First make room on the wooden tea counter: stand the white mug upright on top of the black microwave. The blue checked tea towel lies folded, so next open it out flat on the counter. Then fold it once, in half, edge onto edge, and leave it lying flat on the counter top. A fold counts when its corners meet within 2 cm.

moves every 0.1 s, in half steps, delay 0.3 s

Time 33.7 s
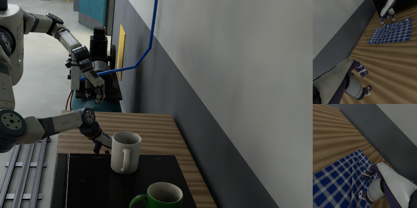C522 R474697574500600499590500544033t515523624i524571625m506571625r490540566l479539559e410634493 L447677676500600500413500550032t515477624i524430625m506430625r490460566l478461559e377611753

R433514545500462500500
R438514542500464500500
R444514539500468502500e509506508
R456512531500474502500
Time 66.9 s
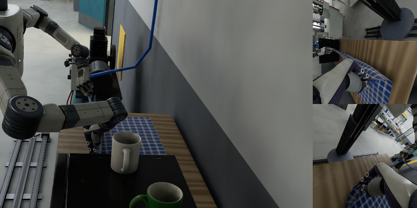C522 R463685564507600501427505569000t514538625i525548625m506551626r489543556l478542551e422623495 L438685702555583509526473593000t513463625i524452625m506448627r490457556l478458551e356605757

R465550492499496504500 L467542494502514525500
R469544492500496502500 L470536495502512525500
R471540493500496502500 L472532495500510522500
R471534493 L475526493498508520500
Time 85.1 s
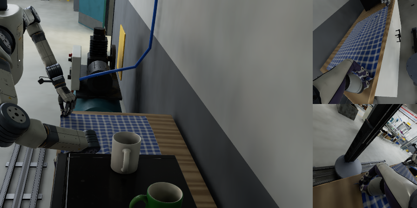C522 R439712556500600501420500560000t515536626i525550626m507553626r490540566l479539560e413628492 L409712702500600500418500557000t515462625i524447626m507449626r490459566l479461560e346606756

R500504498t502523491r500500497 Lt501484494i498510496m499508495r500500497l500500497
Rr500500497l501501497 Lt502479492i497513495m498511495l501500497
Rr500500497 Lr500500497
Rr500500497l500500498 Lr500500497l501499497
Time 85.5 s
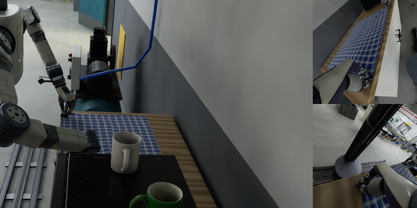C522 R439712556500600501420500559000t515536626i524548625m507552626r490540563l479539557e412628492 L409712702500600500418500557000t515462626i524449626m507450626r490459566l479461560e346606756

Rr500501497l500500498
Rl500500498 Lr500500497l500500498
Rr500501498l500501498 Lr500499497l500500498
R502492498 L502492502l500500498
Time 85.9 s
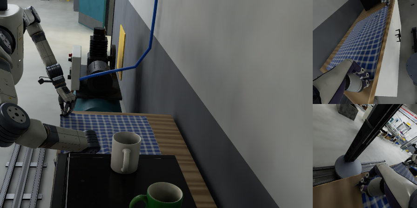C522 R439712556500600501420500559000t515536626i524547625m507552626r490540559l479540554e412628492 L409712702500600500418500557000t515461625i525450626m504453625r490460561l479460555e346606756

R502470500r499501499l500501499 L504470503r500499497l500499498
R506446503l500501499 L508446499l500499498
R505430505500502500500r500501499 L511430498r500499498
R511422506500504498500r500501499 L518422499501502496500l500499499
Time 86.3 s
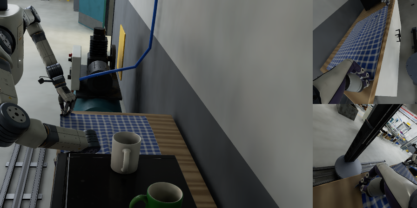C522 R439711556500600501420500559000t515536626i524547624m507552626r490541557l479541552e412627492 L409711702499600500418499557000t516461625i525450626m504453625r490459558l479460553e346606756

R519418505501508496500r500502499 L530416503501502494500r499499499
R529412507501510494500 L541410507501502492500
R533408508501512492500 L549406509501502492500
R535406508501514492500 L551402509504504491500r500499500
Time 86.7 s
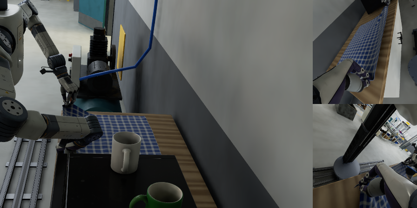C522 R441696557501600501421501561000t515536626i524547625m507552626r490542556l478542551e412622489 L412697702501600501418500557000t516461625i525450626m504453625r490458556l478459551e342598756

R535404506503516492500 L552400507502504488500
R532402506504516491500 L547400508502504486500
R526400505504516491500 L539396507503502484500
R517396505504516491500 L530394505505502481500
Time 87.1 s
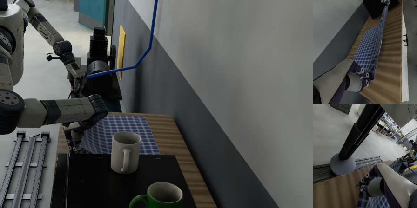C522 R447680559506600501426504567000t515536626i524547624m507552626r490543556l478542551e411615487 L421680704506600502419504558000t516461625i525450626m504453625r490457556l478458551e338592755

R511394504504516491500 L522392504506502479500
R506392501506516489500 L514390502506504477500e456474484
R500392500506514489500 L506390501507504473500e447472478
R496390499506514489500 L502390500505502470500e446474474
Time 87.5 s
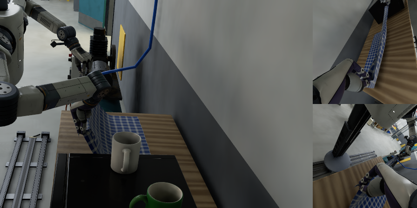C522 R453657560514599503435507576000t515536626i524547624m507552626r490543556l478542551e410609485 L430656705519598505421513560000t516461625i525450626m504453625r490457556l478458551e334587754

R494390499506516491500 L498390498505502472500
R494390499506516491500 L498390498507504473500
R494390499506516489500 L500390500507504471500
R494394499506514489500 L500394500507502473500
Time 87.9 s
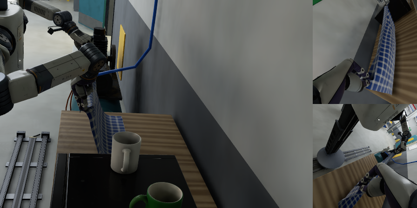C522 R453634560522597504444509582000t515536626i524547624m507552626r490543556l478542551e407602482 L432633705537592508426525563000t516461625i525450626m504453625r490457556l478458551e324581750

R496402499506514491500e512488502 L500402500505502474500
R496418499505512493500e517490507 L500420500504502478500
R498438500503508494500e515492505 L500438502503502482500
R500464500501504496500 L500462500502502490500
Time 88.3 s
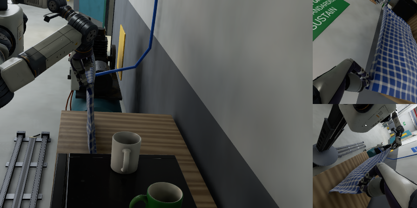C522 R452614560529596505453509588000t514536626i524547624m507552626r490543556l478542551e405598482 L432613705553584511432534565000t516461625i525450626m504453625r490457556l478458551e315579745

R500482500
R500496500 L502496500
hold
hold
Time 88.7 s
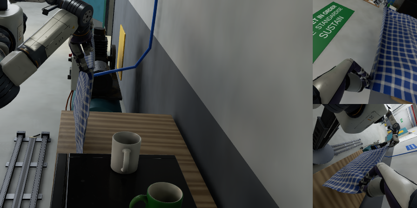C522 R452601560534594506459509591000t514536626i524547624m507552626r490543556l478542551e408596483 L432598705563577511438541567000t516461625i525450626m504454625r490457556l478458551e312581744

hold
hold
hold
hold
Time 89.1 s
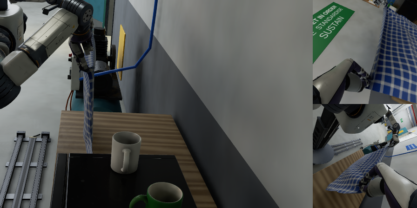C522 R452600560534594506459509591000t514536626i524547624m507552626r490543556l478542551e409596483 L433598705563577511438541567000t516461625i525450626m504454625r490457556l478458551e312581744

hold
hold
hold
hold
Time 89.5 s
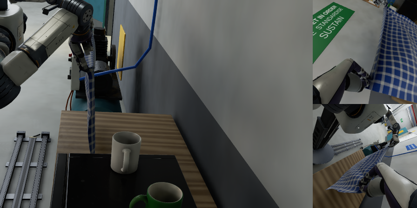C522 R452600560534594506459509591000t514536626i524547624m507552627r490543556l478542551e409596483 L433598705563577511438541567000t516461625i525450626m504454625r490457556l478458551e312581744

hold
hold
hold
hold
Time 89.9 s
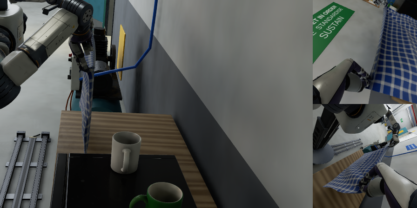C522 R452600560534594506459509591000t514536626i524547624m507552627r490543556l478542551e409596483 L433598705563577511438541567000t516461625i525450626m504454625r490457556l478458551e312581744

hold
hold
hold
hold
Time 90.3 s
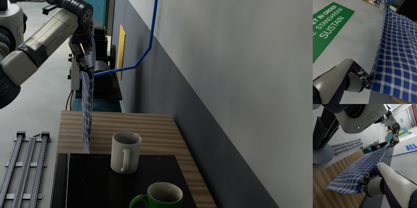C522 R452600560534594506459509591000t514536626i524547624m507552627r490543556l478542551e409596483 L433598705563577511438541567000t516461625i525450626m504454625r490457556l478458551e312581744

hold
hold
hold
hold
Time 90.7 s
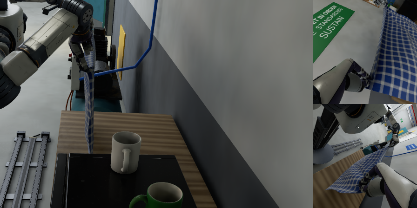C522 R452600560534594506459509591000t514536626i524547624m507552627r490543556l478542551e409596483 L433598705563577511438541567000t516461625i525450626m504454625r490457556l478458551e312581744

hold
hold
hold
hold
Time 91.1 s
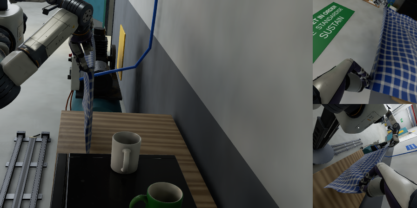C522 R452600560534594506459509591000t514536626i524547624m507552627r490543556l478542551e409596483 L433598705563577511438541567000t516461625i525450626m504454625r490457556l478458551e312581744

hold
hold
hold
hold
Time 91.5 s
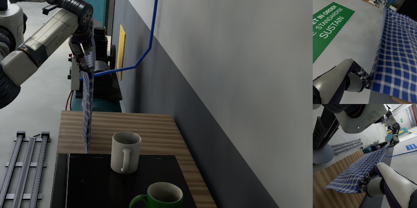C522 R452600560534594506459509591000t514536626i524547624m507552627r490543556l478542551e409596483 L433598705563577511438541567000t516461625i525450626m504454625r490457556l478458551e312581744

hold
hold
hold
hold
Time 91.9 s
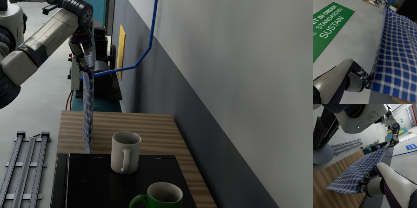C522 R452600560534594506459509591000t514536626i524547624m507552627r490543556l478542551e409596483 L433598705563577511438541567000t516461625i525450626m504454625r490457556l478458551e312581744

hold
hold
hold
hold
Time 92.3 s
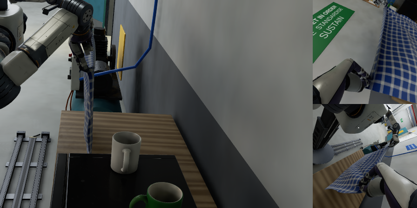C522 R452600560534594506459509591000t514536626i524547624m507552627r490543556l478542551e409596483 L433598705563577511438541567000t516461625i525450626m504454625r490457556l478458551e312581744

hold
hold
hold
hold
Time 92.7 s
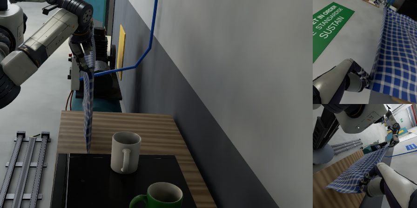C522 R452600560534594506459509591000t514536626i524547624m507552627r490543556l478542551e409596483 L433598705563577511438541567000t516461625i525450626m504454625r490457556l478458551e312581744

hold
hold
hold
hold
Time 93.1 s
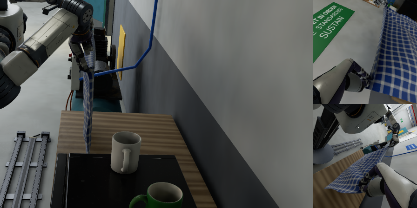C522 R452600560534594506459509591000t514536626i524547624m507552627r490543556l478542551e409596483 L433598705563577511438541567000t516461625i525450626m504454625r490457556l478458551e312581744

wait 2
R516506503 L513506504494498499500
R532512506 L531512508486496498500
R551518509 L550518513476494498500
R563524513 L564522517470492499500
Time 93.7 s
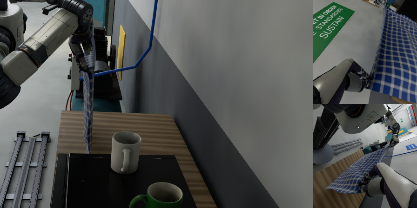C522 R452600560534594506459509591000t514536626i524547624m507552627r490543556l478542551e409596483 L433598705563577511438541567000t516461625i525450626m504454625r490457556l478458551e312581744

R571528515 L569526521466492498500
R571526515 L571528521464490496500
R569526514 L569526521464490496500
R571528515502502500500 L569528521464490496500
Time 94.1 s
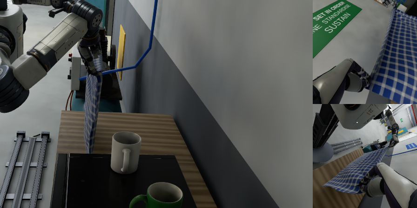C522 R461604561534594506459509591000t514536626i524547624m507552626r490543556l478542551e415599486 L441601707563577502436551557000t516461625i525450626m504454625r490457556l478458551e319582748

R577536514 L575536522465492494500
R577544514e534514528 L575544522469492492500
R555538512500500498500e519512518 L554536516481494495500
R529522507 L527522509491498496500
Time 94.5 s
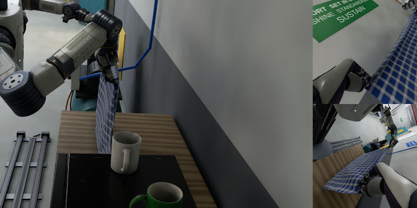C522 R475609564533594506459509591000t514536626i524547625m507552626r490543556l478542551e425603492 L456607710565575487434564538000t516460625i525450626m504454625r490457556l478458551e332587754

R510512502 L509510506497498495500
R504510499500502498500 L506508503
R508512501500502498500 L509510504498498498500
R514512502 L513512504498500498500
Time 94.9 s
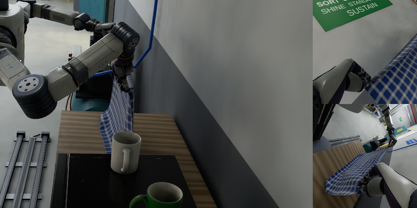C522 R488617566533594506459508591000t514536626i524547625m507552626r490543556l478542551e430606497 L468614712568570478435571525000t516460625i525450626m504454625r490457556l478458551e342594756

R516514503 L516514503
R512512502 L514512500498500498500
R510512502500500498500 L509512504498498498500
R510512502 L507512505499498496500
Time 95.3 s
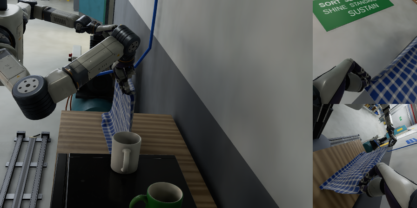C522 R488619566534594506460508591000t514536626i524547625m507552626r490543556l478542551e430607497 L470616713569568477436573524000t516460625i525450626m504454625r490457556l478458551e344595756

R510514502e501504504 L509512504499498496500e506530499
R512514502500502500500 L511514504
R526528505 L525532507497498495500
R545554510502502498500 L545556512496498489500e534580492
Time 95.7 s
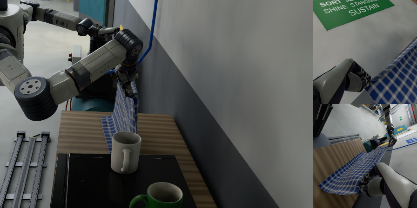C522 R492622567535594506460509591000t514536626i524547625m507552626r490543556l478542551e431608498 L472619713570567476437574524000t516461625i525450626m504454625r490457556l478458551e347597757

R561580513503504496500 L560576515495500485500e549600484
R569590514 L568588518495500485500e555602477
R569590514503504496500 L570590517495500485500e559590474
R567588514503504496500 L569588514497500485500e562582468
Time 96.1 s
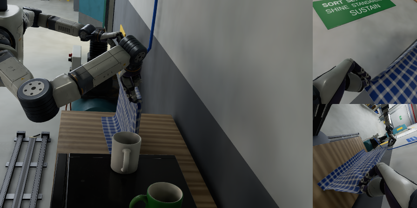C522 R497628568535594507461508592000t514536626i524547625m507552626r490543556l478542551e433610500 L477625714573563475441577522000t516461625i525450626m504454625r490457556l478458551e351608756

R565586512501504496500 L565584514497500485500e566576463
R565586512501504496500 L565586514495500485500
R563582513501504496500 L562582515495500485500
R561578513503504496500 L560578515496500487500
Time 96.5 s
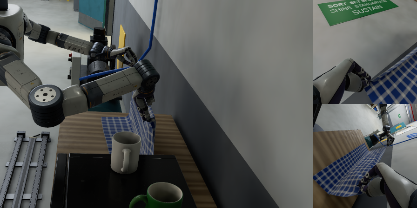C522 R511646570537593507464507593000t514536626i524547625m507552626r490543556l478542551e437617507 L492643717579554472449584518000t516461625i525450626m504454625r490457556l478458551e362626751

R551566511 L549564511498498489500
R537548507501502496500 L537548507497498491500
R522528504 L522528504
L508510503
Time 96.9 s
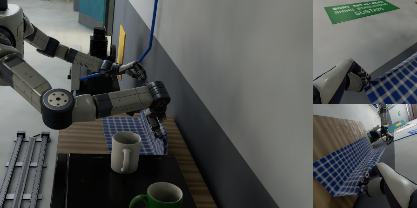C522 R524663573538592507466507594000t514536626i524547625m507552626r490543556l478542551e443623517 L505659719584545470458589515000t516461625i525450626m504454625r490457556l478458551e377639741

hold
hold
hold
L500500500500500498500
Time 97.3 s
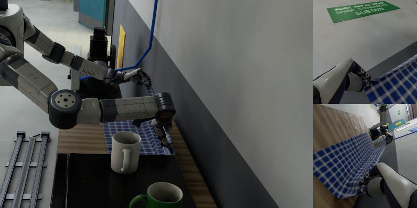C522 R529671574540592507467507594000t514536626i524547625m507552626r490543556l478542551e445625523 L510666720586541470461591514000t516461625i525450626m504454625r490457556l478458551e384643736

hold
L500500500500500500500
hold
hold
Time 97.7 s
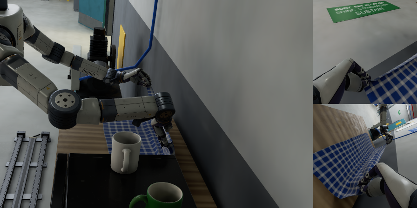C522 R529670574540591507467507594000t514536626i524547625m507552626r490543556l478542551e445625522 L510666720586541470462591514000t516461625i525450626m504454625r490457556l478458551e384643736

hold
hold
hold
hold
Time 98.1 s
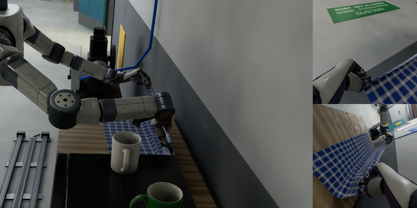C522 R529670574540591507467507594000t514536626i524547625m507552626r490543556l478542551e445625522 L510666720586541470462591514000t516461625i525450626m504454625r490457556l478458551e384643736

hold
hold
hold
R495502495 L483502493500506500500
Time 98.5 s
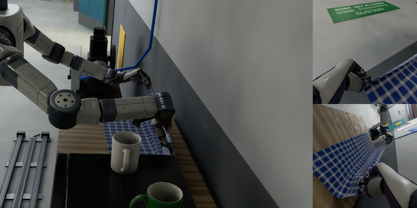C522 R529670574540591507467507594000t514536626i524547625m507552626r490543556l478542551e445625522 L510666720586541470462591514000t516461625i525450626m504454625r490457556l478458551e384643736

R490506490500500502500 L464506485500512500500
R482512487497492508500 L448512483502514502500
R478516486494484513500 L444518482503514507500
R479522490491478519500 L446526484504514511500
R479526492488476522500 L450530485504512513500
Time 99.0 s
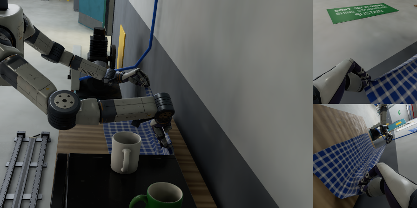C522 R528671573539592507467507594000t514536626i524547625m507552626r490543556l478542551e445625521 L507666719585541467462591516000t516461625i525450626m504454625r490457556l478458551e382643737

R475532493486474522500 L448536485506512513500
R467538490488474520500 L442544484507512516500
R453552488491476519500 L438556483507510516500
R442564484491478517500 L434566480507508516500
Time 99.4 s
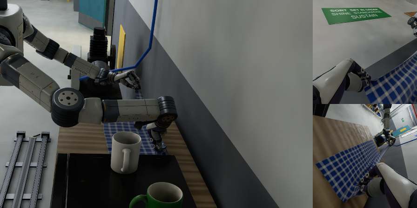C522 R524675571529595507455507589000t514536626i524547625m507552626r490543556l478542551e448624526 L497670716580546461459589521000t516461625i525450626m504454625r490457556l478458551e374640742

R442568484494482513500 L440568481508506514500
R450560485496484511500 L448560485508506512500
R459546491497488508500 L461548489505504509500
R470532495497492506500 L473534493503504507500
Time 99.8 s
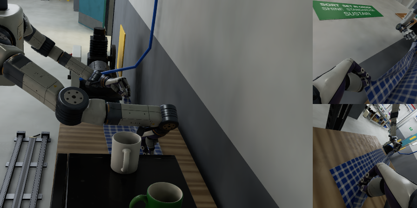C522 R514686568514599503438506578000t514536626i524547625m507552626r490543556l478542551e449626531 L483683712571557458451582529000t516461625i525450626m504454625r490457556l478458551e367638744

R484518497 L484518497
R496506499500498502500 L494508499
R500500500
hold
